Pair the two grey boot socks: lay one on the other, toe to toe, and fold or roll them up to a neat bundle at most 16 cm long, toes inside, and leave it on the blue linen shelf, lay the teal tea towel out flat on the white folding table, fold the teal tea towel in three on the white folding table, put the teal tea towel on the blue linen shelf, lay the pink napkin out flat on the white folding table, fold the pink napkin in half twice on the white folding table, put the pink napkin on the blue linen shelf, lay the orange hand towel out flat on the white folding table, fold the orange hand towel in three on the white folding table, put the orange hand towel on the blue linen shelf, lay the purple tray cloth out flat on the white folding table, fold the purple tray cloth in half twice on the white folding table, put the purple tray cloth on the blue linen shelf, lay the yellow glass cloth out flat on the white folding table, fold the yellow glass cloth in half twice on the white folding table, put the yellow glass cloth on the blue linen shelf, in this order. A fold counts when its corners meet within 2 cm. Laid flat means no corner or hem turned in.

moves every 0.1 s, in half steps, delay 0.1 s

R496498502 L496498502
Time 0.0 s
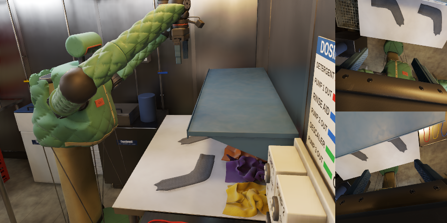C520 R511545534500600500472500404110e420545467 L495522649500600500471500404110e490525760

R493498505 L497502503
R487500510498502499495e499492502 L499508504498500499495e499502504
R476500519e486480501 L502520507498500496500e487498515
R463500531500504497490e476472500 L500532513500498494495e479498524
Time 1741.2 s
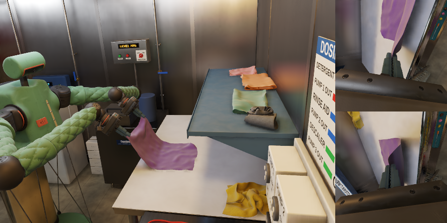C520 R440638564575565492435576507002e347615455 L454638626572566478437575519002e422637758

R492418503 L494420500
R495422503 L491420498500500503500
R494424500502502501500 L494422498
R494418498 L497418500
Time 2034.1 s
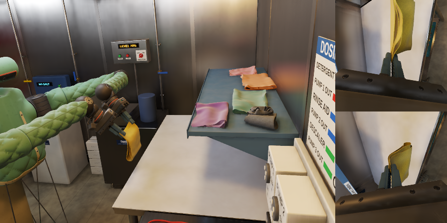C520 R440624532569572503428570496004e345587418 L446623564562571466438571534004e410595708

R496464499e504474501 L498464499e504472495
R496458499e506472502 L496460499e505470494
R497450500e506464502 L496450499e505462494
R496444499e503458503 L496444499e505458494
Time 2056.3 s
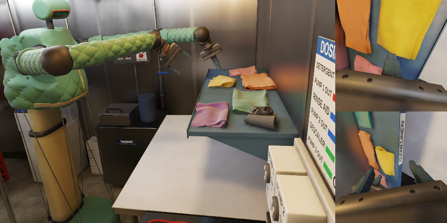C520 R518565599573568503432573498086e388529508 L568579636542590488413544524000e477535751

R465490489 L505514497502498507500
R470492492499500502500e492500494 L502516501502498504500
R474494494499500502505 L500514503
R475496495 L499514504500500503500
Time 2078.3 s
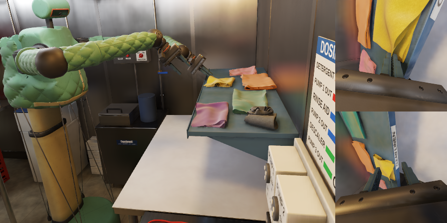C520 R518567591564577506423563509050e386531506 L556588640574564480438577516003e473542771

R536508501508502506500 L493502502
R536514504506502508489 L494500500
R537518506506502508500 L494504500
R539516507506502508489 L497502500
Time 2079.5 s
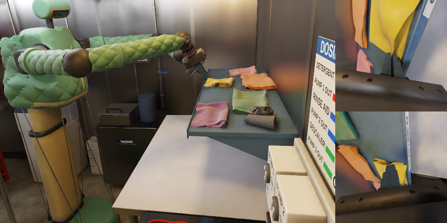C520 R543576594550585515414547521000e404535522 L554591640574564480438577516003e473543771

R502498501 L494498498
R499496502
hold
hold
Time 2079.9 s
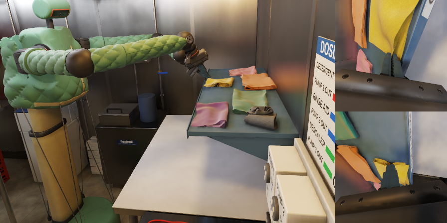C520 R544577594549586515414546521000e406535523 L554591640574564480438577516003e473544771

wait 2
R497496497
R495496496 L497496497
R495496496
hold
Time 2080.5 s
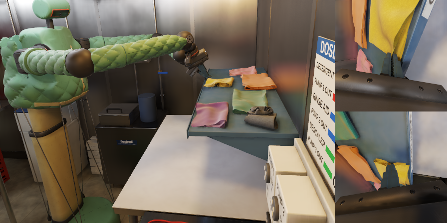C520 R544577594549586515414546521000e405535523 L554591640574564480438577516003e473544771

hold
hold
R495498503498498499514 L497494500501504498500
R491498508497496495513 L500490500501506498500
R487498515492494491500 L499486502500508500500
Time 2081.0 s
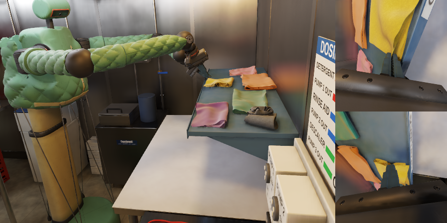C520 R544577594549586515414546521000e405535523 L554591640574564480438577517003e473543771

R485496521488492487510 L497482500500512500500
R482496527487490484500 L497480500500514500500
R481496528489488482517 L499480502500514500500
R484498525490488484500 L500480500500514500500
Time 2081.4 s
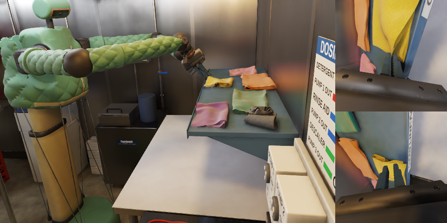C520 R542577598557582512418555512021e404535521 L554588640572564474440577522003e472542774

R489500525492490485505 L500480497500514500500
R493502523492490488500 L500482497500514500500
R496502523493490489504 L500484497500512500500
R499504526495490488500 L500482497500512500500
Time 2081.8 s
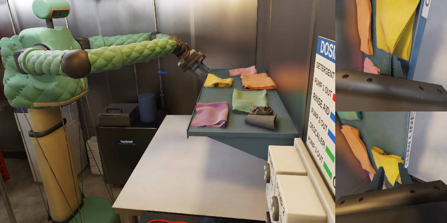C520 R540577604564576512424565501035e403536520 L555585640569564467442577528003e471541777

R502504528496490489505 L500482497500512500500
R501504530496490489500 L500482497500512500500
R501502530496492489503 L498484496500512500500
R501502527495492490500 L498484496500512500500e503494490
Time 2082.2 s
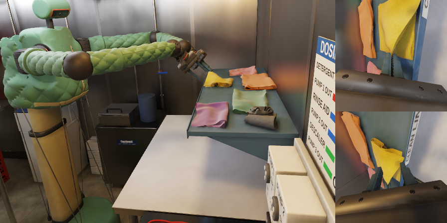C520 R540579610569571514430571493044e404538521 L556582639566564461445577533003e471539778

R503502524497492492500 L500484497500510500500
R503502521498492493500 L500486497500508500500
R500502518498494493503 L497490495500508500500
R498496512500496494500 L497490495500506500500
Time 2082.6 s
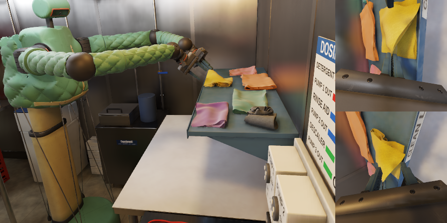C520 R542580616573567516435575487047e406539523 L556579639563564456448577537003e470537780

R496498507 L497492497500504500500
hold
hold
hold
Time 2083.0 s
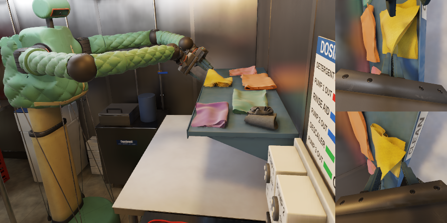C520 R542580618574565517437576485050e406540523 L557578639561564454449577539003e470536780

hold
hold
R497496497 L495496496
hold
hold
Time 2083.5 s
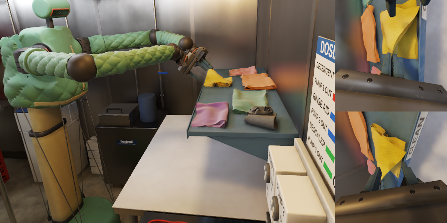C520 R542580618574565517437576485050e406540523 L557578638561564453449577539003e470536780

hold
R497496503501498498500
R499498507506496500503 L496494499499502502500
R504498511509494502500 L496492499497504503500
R508498515512494502495 L497492500495506503500
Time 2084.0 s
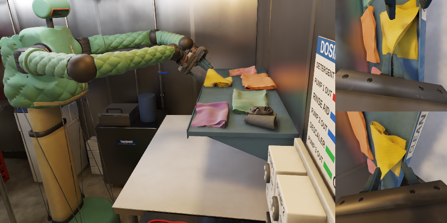C520 R542580619574564521437576486053e406541523 L557578638560564452449577539003e470536780

R513500519513492503500 L497492500493506505500
R516502521515492505493e522516524 L497494500494508508500
R516498521516492503500 L497492500494508508500
R512496520514492502500 L499492502493506505500
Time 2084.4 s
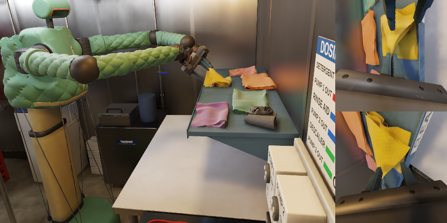C520 R546581623570564531435576490046e408543525 L557577638554565447447576538003e469537782

R510496516512494502500 L497490500495506503500
R510496513 L494494500497504503500
R508500509503498500500 L496494499497502503500
R505504507502498501497 L496494499499502502500
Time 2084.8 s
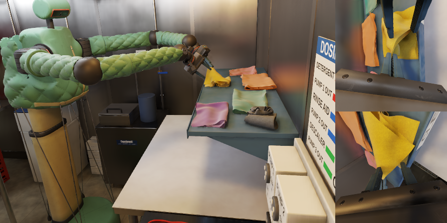C520 R550581627568562538435576493046e410545528 L557576639551564443446576537003e469538783

R507508504500500500500 L497496500499502502500
R510512503
R509514502 L497496497500502500500
R507512501
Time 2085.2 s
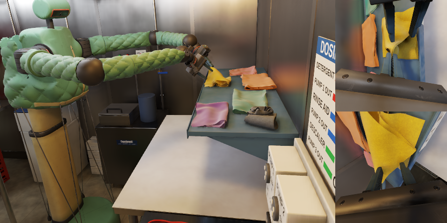C520 R552584628568563538435575493043e412546530 L557576639549564441446576537003e469538784

R508508499 L497496497
R508504499 L496496499
R508500499500500500505
R507498501
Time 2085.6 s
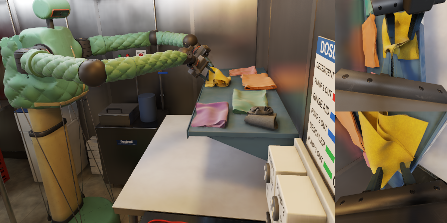C520 R555586628568563538435575493043e413548532 L557576639549564441446576537003e469538784

R507498498
R507498498500500500496
R508498497
R508498497
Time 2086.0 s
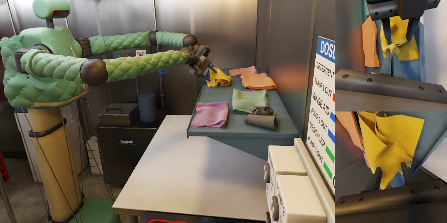C520 R557586628568563538434575493048e415548533 L557576639549564441446576537003e469538784

R508498497
R505496497
R501496498
hold
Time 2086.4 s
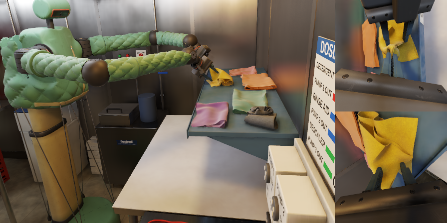C520 R560586628568563538434575493044e416548535 L557576639549564441446576537003e469538784

R497498497500500500504
hold
hold
R496496499500500500496
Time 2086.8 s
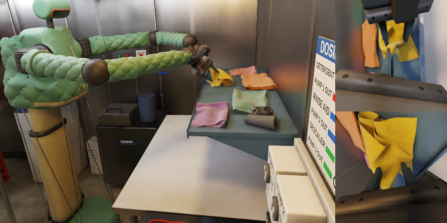C520 R560586628568563538434575493048e416548535 L557576639549564441446576537003e469538784

hold
hold
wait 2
R493494499
R490490497500502500506 L496496499
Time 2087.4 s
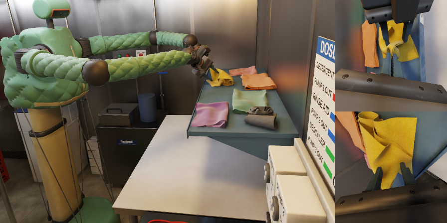C520 R560586628568563538434575493044e416548535 L557576639549564441446576537003e469538784

R483486496 L496494499
R477484496501500498507
R474484494 L496494499
R472482489500500500503 L496494499498498499500e507502482
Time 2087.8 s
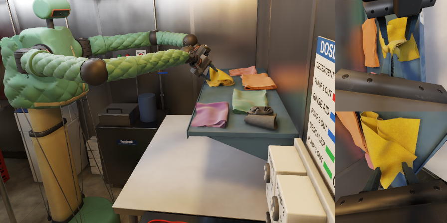C520 R557584627568563538434575493052e414547533 L557575639549564441446576537003e469538784

R472482489 L498494499
R474482488 L497492500501498498500
R470486485500502500500 L498490499
R469486481499504502500 L498486496501498498500
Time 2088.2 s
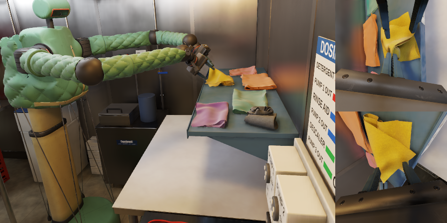C520 R552581625568563538435575493055e411546529 L557575640550564442446576536003e469537784

R464488477496504502500e489492488 L498484496504496498500
R458486475494506500503 L500478494504494498500
R455484472494508500500 L501472493504494498500
R455484470494508500500 L501470493506492500500
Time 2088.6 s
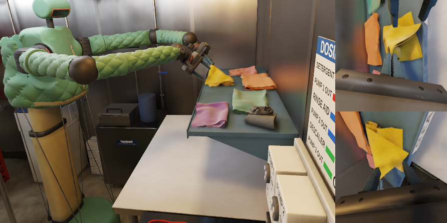C520 R545579621569564534434575494055e406542523 L558572639553564444446576536003e469535782

R453482468494508500500 L502468491506492500500
R452484467493510502500 L501468490504492498500
R452486470493510502500 L499466489504492498500
R452488473493510502500 L498464490506492500500
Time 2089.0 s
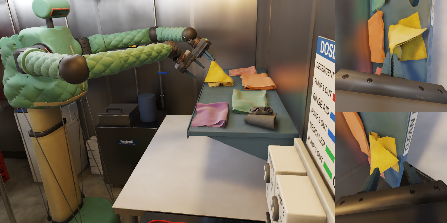C520 R536576614571565526433574495058e400540517 L559566638556566450444575536003e470531779

R455488475493510502504e485488487 L498464493506492500500
R455488475493508502500 L500464494504492501500
R455490475493508502500 L500464494503494500500
R459492478494506500497 L501466496503494500500
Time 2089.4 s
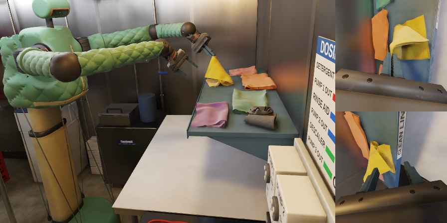C520 R526574608572567518432573496062e393536512 L560559636559567455442574535003e471526775

R462488480496506499500 L498464496503494500500e507482467
R464486480497506500500 L495460496503494500500
R465486486497504500500 L493458496503496500500
R468486486497504500500 L493454496503496500500
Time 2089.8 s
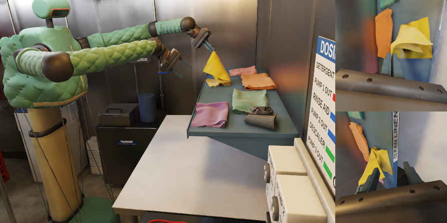C520 R518572603573568512432573497059e388535507 L560552635561568459441573534003e471521772

R468488486497506500500 L490454499502496501500
R466486484496506499500 L489452501502496501500
R466486484e488494492 L489452501503494500500
R466484487497504500500 L486452501
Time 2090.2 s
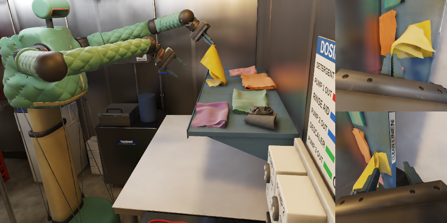C520 R512570600573568507432574498059e383534504 L559542634561569462439572533003e471517770

R467486490497504500500 L483452501502496501500
R468490491497504500500 L482454503502496501500
R472488489497504500500 L483456501502496501500e501482474
R474490491 L484462500
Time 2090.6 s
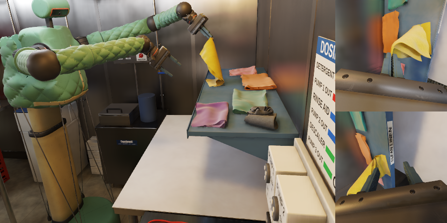C520 R505567597574568504432574498059e379531501 L556533634562570465438571532003e470512769

R474490494499502502500e494496498 L485466503502498501500
R474488494497502500500 L485472505
R474492496 L482480506501498498500
R476494498 L481486507
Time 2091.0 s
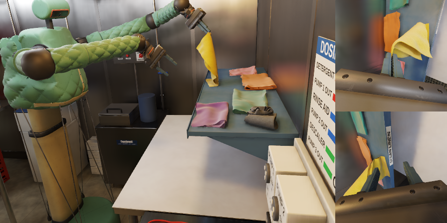C520 R500566594573568502432573498059e375530499 L553526634562571467437570532003e469508768

R477494499 L478492507
R479494500 L474496509
R480492502 L470500511e502502501
R479492500 L464500514
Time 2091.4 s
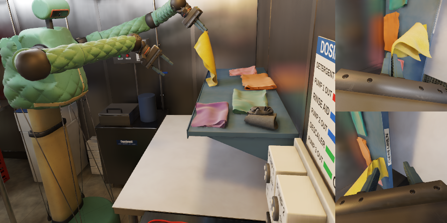C520 R495565594573568502432573498059e372530498 L549525636563571468437571532003e468507770

R477492502 L461500514
R477494502 L458504512
R479492500 L454504514
R479494500 L452506519
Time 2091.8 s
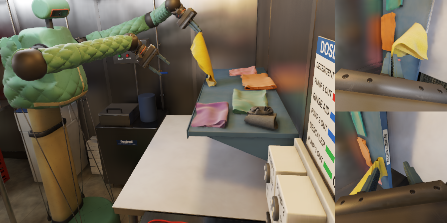C520 R491564593573568502432573498059e369529496 L541526638563570468437571532003e467506775

R479496503 L450506518e495504515
R480496504 L450504515
R482494503 L449504517
R482494503 L450510518
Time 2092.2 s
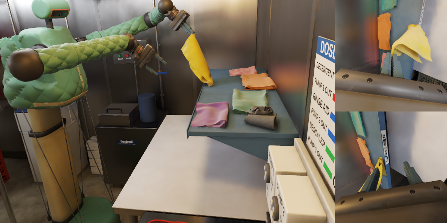C520 R487564593573568502432573498059e366530495 L531527641563570468437571532003e464506781

R483494501 L454512516
R483494501 L457512516
R485496503 L459508515e498504509
R487498502 L458506512
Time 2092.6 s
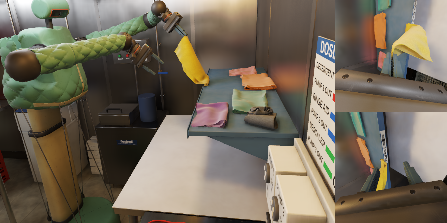C520 R484563593573568502432573498059e364530494 L521530644563570468437571532003e463507786

R487498502 L465504510
R490498502 L474504506
R493496502 L482502506
L488502505
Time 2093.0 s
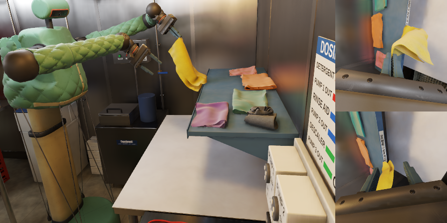C520 R481563593573568502432573498059e363530493 L514532646563570468437571532003e461507788

hold
L496496502
hold
hold
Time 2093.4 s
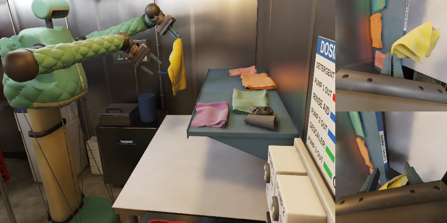C520 R481563593573568502432573498059e363530493 L513532647563571468437571532003e461507789

hold
hold
R498498506 L497498503
L498498506
